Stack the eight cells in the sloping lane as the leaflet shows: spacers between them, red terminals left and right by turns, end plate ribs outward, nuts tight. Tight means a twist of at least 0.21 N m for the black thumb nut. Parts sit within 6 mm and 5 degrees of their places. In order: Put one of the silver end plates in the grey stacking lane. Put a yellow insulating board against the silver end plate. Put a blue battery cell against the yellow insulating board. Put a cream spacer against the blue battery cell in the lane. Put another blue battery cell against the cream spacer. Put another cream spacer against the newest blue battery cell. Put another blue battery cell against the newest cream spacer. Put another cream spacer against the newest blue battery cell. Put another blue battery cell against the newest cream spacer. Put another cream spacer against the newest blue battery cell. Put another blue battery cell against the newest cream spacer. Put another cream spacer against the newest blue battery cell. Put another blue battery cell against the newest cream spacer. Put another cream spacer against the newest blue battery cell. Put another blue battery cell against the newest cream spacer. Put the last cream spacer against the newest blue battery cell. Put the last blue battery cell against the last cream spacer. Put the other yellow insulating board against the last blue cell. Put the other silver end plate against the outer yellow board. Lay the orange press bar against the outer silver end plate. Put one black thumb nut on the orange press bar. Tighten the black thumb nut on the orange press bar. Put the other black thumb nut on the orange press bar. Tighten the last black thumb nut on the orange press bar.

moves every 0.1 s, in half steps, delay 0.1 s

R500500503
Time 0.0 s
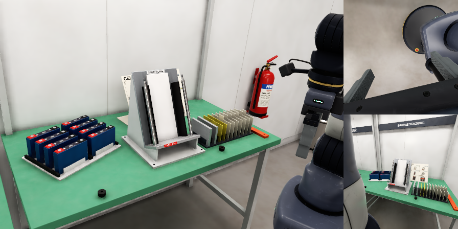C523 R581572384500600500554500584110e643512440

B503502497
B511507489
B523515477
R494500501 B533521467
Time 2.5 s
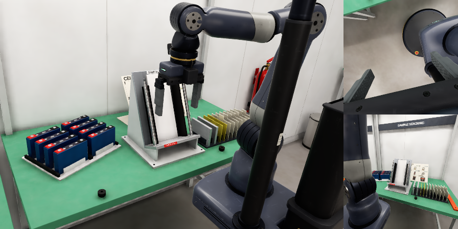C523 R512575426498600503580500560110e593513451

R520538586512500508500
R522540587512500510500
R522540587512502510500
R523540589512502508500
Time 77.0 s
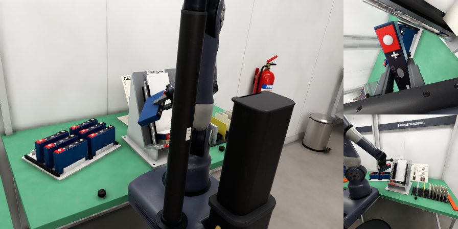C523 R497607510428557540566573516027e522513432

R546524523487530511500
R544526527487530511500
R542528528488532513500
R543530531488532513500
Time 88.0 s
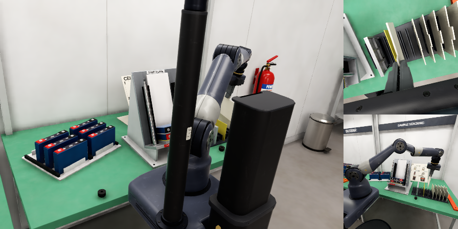C523 R585621595483598508585510552002e559553514

R472478451508516531500
R473482449508516531500
R474484451506516531500
R476484452506516531500
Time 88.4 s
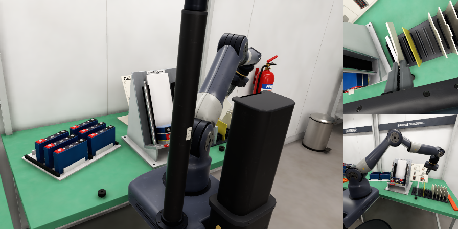C523 R579616585462591518586527544002e560542504

R477488454507518529500
R477490454507520529500
R475490454505520528500
R474490453505522528500
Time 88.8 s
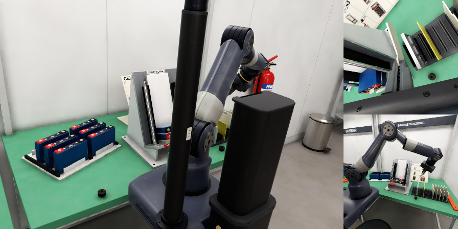C523 R574614575446579528583544534002e561535495

R474490453505522528500
R475492454505522526500
R475494454503524526500
R473494449501526525500
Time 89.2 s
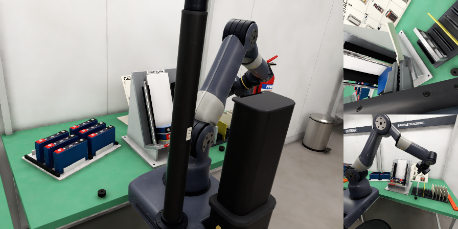C523 R569612566437566540577560523002e560529486

R469494446501524525500
R467494447502524523500
R464498449499526525500
R461502446497526524500
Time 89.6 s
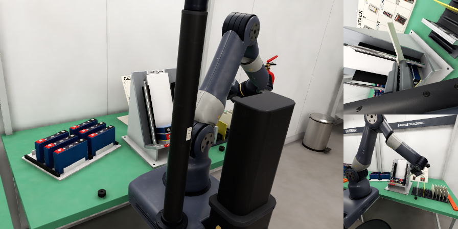C523 R563611555435553554567573509002e557524477

R455506446498524522500
R448510442496526522500
R443518443492526523500
R440524446490524522500
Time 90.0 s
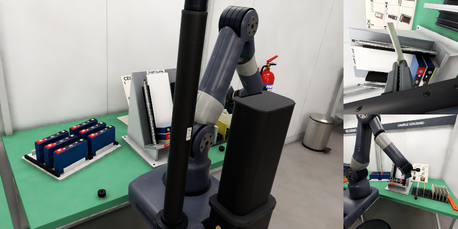C523 R553613543439543566554584495002e553519470

R435530449488524522500
R433534450486522521500
R430536454484520520500
R430536460483516518500
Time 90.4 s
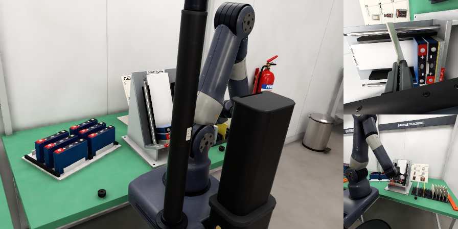C523 R540619531445540573537590479002e549517466

R443530472484512512500
R463522484490506507500
R481510493495502505500
hold
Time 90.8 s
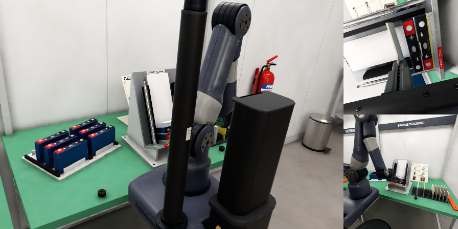C523 R528625525448543574526590466002e547518469

hold
R500500500
hold
R498506506
R495514511
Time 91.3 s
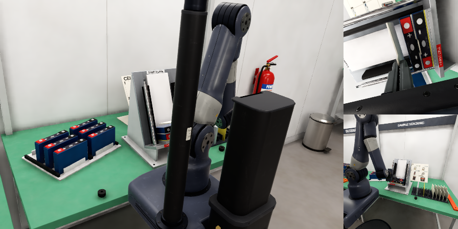C523 R527626524448543574525590465002e547518469

R488520520
R485522525
R485520525
R485518523
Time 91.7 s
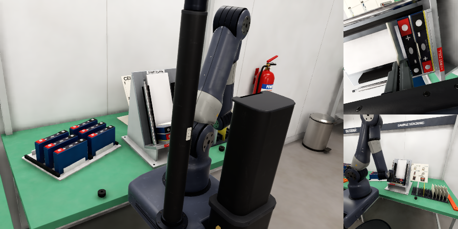C523 R525630528448543574525590465002e550521477

R485516523
R485514523
R484514520
R487512517
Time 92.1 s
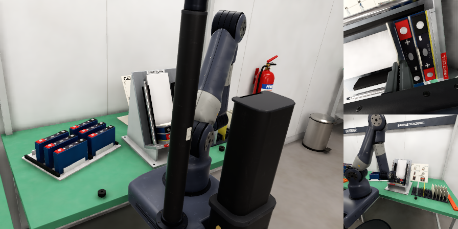C523 R522634533448543574525590465002e549524485

R491510510
R495506505
R498502501500500500500
hold
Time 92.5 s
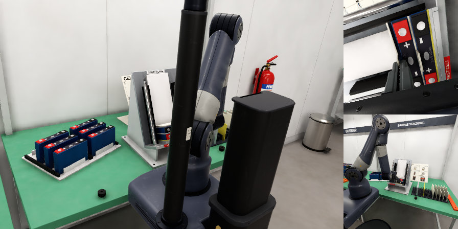C523 R520636536448543574525590465002e548526489

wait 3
R499500502
hold
hold
R500500500500500500514
R500500500500500500508
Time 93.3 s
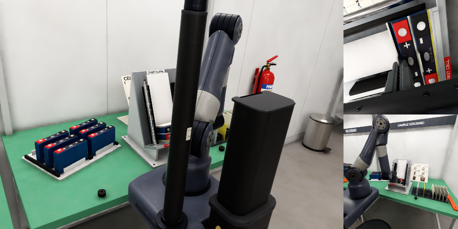C523 R519636536448543574525590465002e548526489

hold
R498500499
R502498494
R508492486
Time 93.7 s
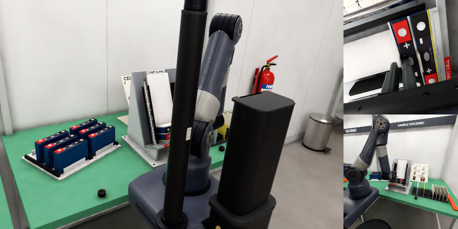C523 R519636536448543574525590465010e548526490

R514486479
R516484473
R515486475
R511490482
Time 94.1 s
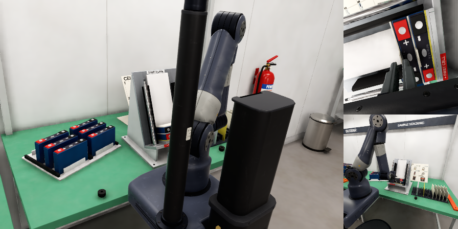C523 R522634532448543574525590465010e550524484

R507494491
hold
hold
hold
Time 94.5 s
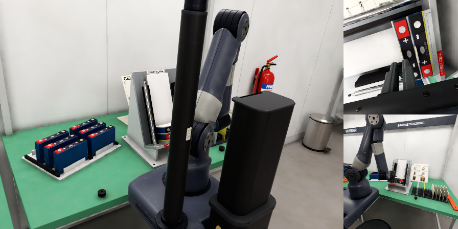C523 R524632530448543574525590465010e551523481

hold
R497498495496498499500
R494494492491494495500
R484490483484490491500
R475488477478486490500
R465488476476486489500
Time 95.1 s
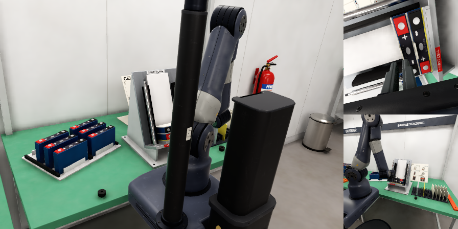C523 R522631528447550569529587460010e545519475

R458490480478486488505
R451490482478486488500
R448492484480486488509
R444492485480488488500
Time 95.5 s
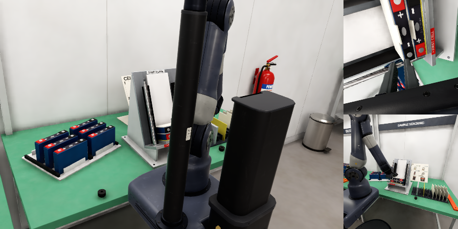C523 R513629523445565553541576450015e533513461

R439494487482488491505
R435498488482488491500
R434502490484488491505
R429502493484488491500
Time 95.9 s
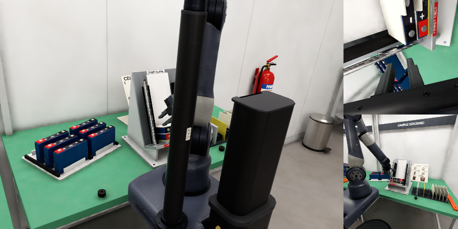C523 R500628520447576538552565444025e527512453

R427502494484490491505
R423500493486490492500
R422500491488490492505
R417502494488490492500
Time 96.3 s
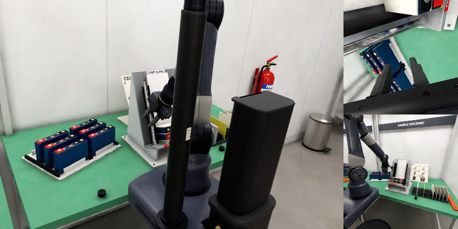C523 R484629519450583525561554442035e524512454

R412506494488490490504
R412508496488490490500
R409506498489492489500
R409508500491494489500
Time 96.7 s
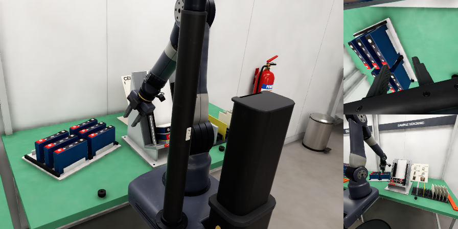C523 R465630517456588515570544443044e518513461

R409510500491494487500
R411514498491494487500
R413514499493496488500
R407514497495498486500
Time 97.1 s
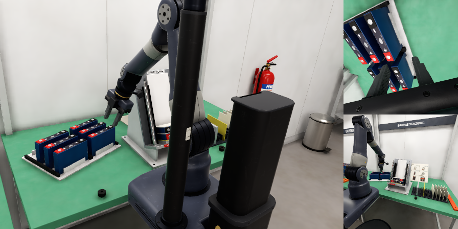C523 R446632517465593507576533444044e506517469

R408514495495498486500
R410514496496496484500
R412514496496498484500
R414514495496498484500
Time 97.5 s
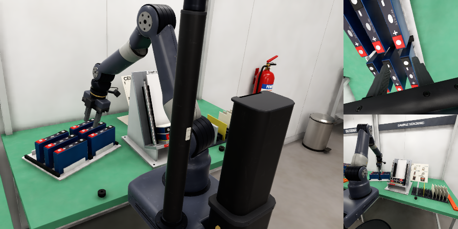C523 R425635516476597503581521445044e490524474

R413518492498498485500
R413522492498498485500
R411522492498500485500
R417522494500500485500
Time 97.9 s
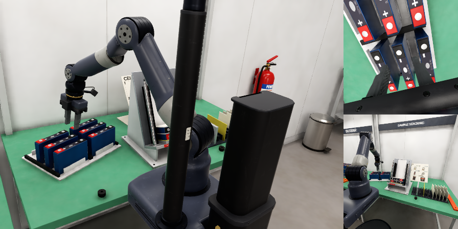C523 R406640515488599500583510446044e474536477

R427520494501500488500
R445516495501500490500
R466510497500498494500
R484504498
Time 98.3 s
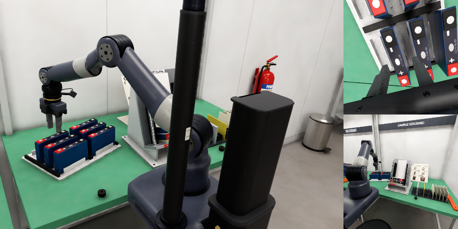C523 R390644514499600500584501446044e460550479

R497500497500500500500
R502498499
hold
hold
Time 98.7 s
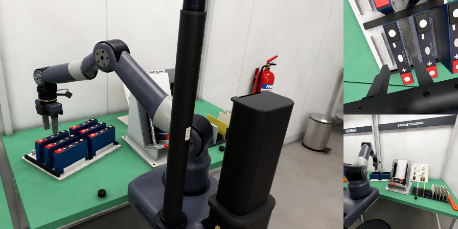C523 R388645513500600500584500446044e458553479

hold
hold
R506496502
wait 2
R502498499
